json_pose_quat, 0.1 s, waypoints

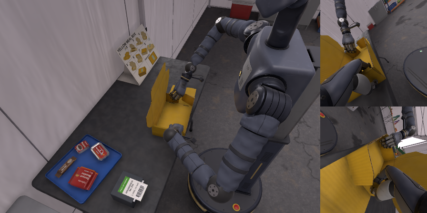R 436 -207 803, 48 4 -88, -9 100 -1, 0, tips 13 41 122, 17 53 125, 4 53 125, -13 52 122, -29 52 109. L 358 86 795, 0 -9 -100, 5 99 -9, 10, tips 16 -42 121, 21 -67 124, 4 -68 124, -12 -67 121, -27 -68 109. Base. Camera 272 733 1759, 19 -65 -73, -97 -25 -3
{"right": {"position": [0.436, -0.207, 0.803], "rotation": [0.247, -0.043, 0.968, 0.008], "gripper": 0.000, "thumb": [0.013, 0.041, 0.122], "index": [0.017, 0.053, 0.125], "middle": [0.004, 0.053, 0.125], "ring": [-0.013, 0.052, 0.122], "little": [-0.029, 0.052, 0.109]}, "left": {"position": [0.358, 0.086, 0.795], "rotation": [0.001, 0.023, 0.999, -0.046], "gripper": 0.010, "thumb": [0.016, -0.042, 0.121], "index": [0.021, -0.067, 0.124], "middle": [0.004, -0.068, 0.124], "ring": [-0.012, -0.067, 0.121], "little": [-0.027, -0.068, 0.109]}, "base": [0.000, 0.000, 0.000]}

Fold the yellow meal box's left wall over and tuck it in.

{"right": {"position": [0.436, -0.210, 0.790], "rotation": [0.238, -0.042, 0.970, 0.007], "thumb": [0.019, 0.067, 0.109], "index": [0.020, 0.037, 0.117], "middle": [0.005, 0.045, 0.121], "ring": [-0.012, 0.048, 0.119], "little": [-0.027, 0.050, 0.108]}, "left": {"position": [0.360, 0.084, 0.782], "rotation": [0.000, 0.021, 0.999, -0.042], "gripper": 0.000, "thumb": [0.019, -0.062, 0.112], "index": [0.021, -0.055, 0.121], "middle": [0.004, -0.063, 0.122], "ring": [-0.012, -0.064, 0.120]}}
